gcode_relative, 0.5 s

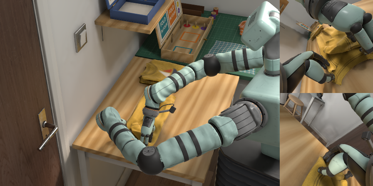R 433 244 25, 0 0 -100, -15 99 0, 25, tips 13 20 105, 18 58 105, 3 58 105. L 542 272 25, 0 0 -100, -33 95 0, 26, tips 13 -20 105, 18 -58 106, 3 -59 105. Base. Camera -280 1310 1268, 45 -65 -61, -82 -57 -1

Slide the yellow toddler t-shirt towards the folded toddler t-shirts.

T1 G91 G1 X-0.6 Y-0.1 Z-4.7 A0.0 B0.0 C0.0 S25.1
T2 G91 G1 X-0.4 Y0.0 Z-4.8 A0.2 B0.1 C0.0 S25.8
